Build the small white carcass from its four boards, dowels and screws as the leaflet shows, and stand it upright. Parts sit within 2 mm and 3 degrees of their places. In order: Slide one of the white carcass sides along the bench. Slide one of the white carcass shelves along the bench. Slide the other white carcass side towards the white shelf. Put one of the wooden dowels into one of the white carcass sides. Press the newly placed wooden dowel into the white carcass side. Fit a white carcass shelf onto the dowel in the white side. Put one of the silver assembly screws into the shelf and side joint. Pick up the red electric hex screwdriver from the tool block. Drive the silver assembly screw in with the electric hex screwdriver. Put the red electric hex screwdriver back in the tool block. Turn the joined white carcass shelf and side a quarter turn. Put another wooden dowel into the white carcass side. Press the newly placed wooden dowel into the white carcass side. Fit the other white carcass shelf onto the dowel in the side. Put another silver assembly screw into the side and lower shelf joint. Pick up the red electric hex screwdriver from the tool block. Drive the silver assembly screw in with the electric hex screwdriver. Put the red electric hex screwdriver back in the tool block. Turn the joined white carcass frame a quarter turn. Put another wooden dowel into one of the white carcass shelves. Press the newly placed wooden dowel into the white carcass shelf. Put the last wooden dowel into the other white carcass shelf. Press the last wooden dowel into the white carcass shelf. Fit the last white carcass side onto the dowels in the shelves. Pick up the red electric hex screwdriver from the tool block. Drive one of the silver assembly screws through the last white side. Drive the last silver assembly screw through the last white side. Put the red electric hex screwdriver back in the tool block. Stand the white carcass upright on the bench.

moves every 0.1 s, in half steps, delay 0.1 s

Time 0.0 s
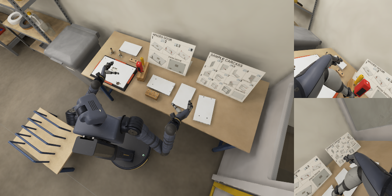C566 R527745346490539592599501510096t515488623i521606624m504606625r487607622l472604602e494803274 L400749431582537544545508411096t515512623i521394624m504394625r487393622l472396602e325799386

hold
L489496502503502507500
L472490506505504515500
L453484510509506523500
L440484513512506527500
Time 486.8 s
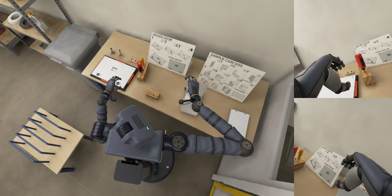C566 R539742381479574564515438577049t515515624i521579626m504579625r487580621l472582610e596715269 L410760400539574555492563422050t515486624i521421625m504421626r487421622l472419609e373792297

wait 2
Rt500499500
Rt500495501i499506501m500492497r500496499l500499500
Rt500486501i497515501m501475483r500482491l502488498
Rt500479500i495522499m501467463r502463470l505469488
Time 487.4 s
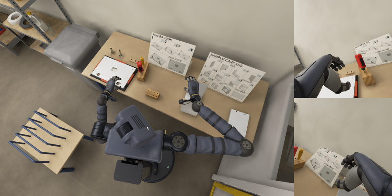C566 R539742381479574564515438577051t515513625i521581626m504577624r487579621l472581610e596715269 L410760401539574555492563422050t515486624i521421625m504421626r487421622l472419609e373792297

Rt500479498i495519497m501476458r503467453l506461467
Ri497511497m501490469r502482461l504472458
Rm501498486r501497477l501491466
Rm501500495l500499486
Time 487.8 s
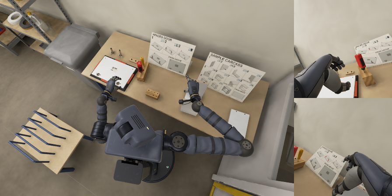C566 R539742381479574564515438577069t515490624i515604624m506544579r490540575l478539578e596715269 L409760401539574555492563422050t515486624i521421625m504421626r487421622l472419609e373792297

Rr500501496l501500497
R491506502498498498500t500511502i500494502l501500497
R468522507491492494500t500517502i500489502
R444538514484488490500i500488501
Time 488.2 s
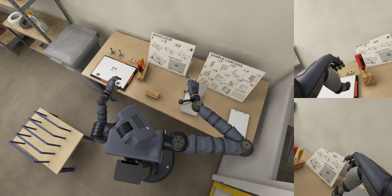C566 R538742381479574563514438577069t515490624i515604624m506544574r490540567l479538562e596715270 L410760400539574555492563422050t515486624i521421625m504421626r487421622l472419609e373792297

R428550519482484488500t500509500i500489500
R420556519480482487500t500508499i500490499
R418556519480480487500t500510499i500489500
R416556518480480487500t500511500i500488500e476492607
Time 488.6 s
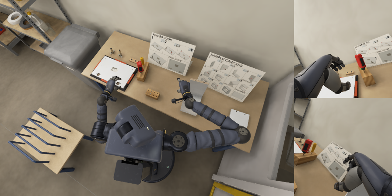C566 R523753385479584550500448586044t515507625i515588625m506544574r490540566l479539560e595715288 L409760401539574555492563422050t515486624i521421625m504421626r487421622l472419609e373792297

R416554520482482490500t500511500i500488500e468490610 Le500500500
R415554522482482490500t500509500i500488500e458492609
R413552524482480490500t500509500i500488500e450492606
R411548523482480490500t500509500i500495500 Le500500500
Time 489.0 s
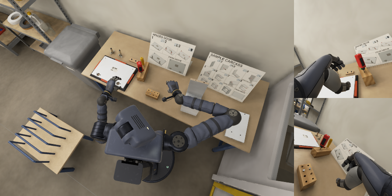C566 R505766388480592534483462591023t515520624i515573625m507544574r490540566l479539560e588713312 L410760400539574555492563422050t515486624i521421625m504421626r487421622l472419609e373792297

R411550521482480488500t500503500i500495500
R413548524483478486500t500501500i500499500
R410546525483478486500t500503499i500494499m500500499r500500499l500500499e415482588
R410550525483478486500t500501500i500499500m499500500
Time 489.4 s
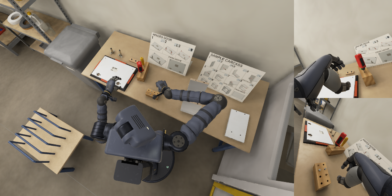C566 R485777393485597518465478591013t515527625i515566626m507544574r490540566l479539560e573712334 L410760401539574555492563422050t515486624i521421625m504421626r487421622l472419609e373792297

R413552524483478484500t500503499i500497499
R422552520485480484500t500501500i500501500m500500501
R435548514489484485500r500500501
R455544509494488489500e434506531
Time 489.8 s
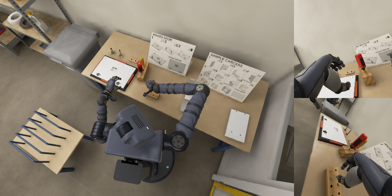C566 R467789398495600503449495586009t515529624i515563625m506543574r490540566l479539559e552709350 L409760401539574555492563422050t515486624i521421625m504421626r487421622l472419609e373792297

R479538504497494495500
R496528501
hold
hold
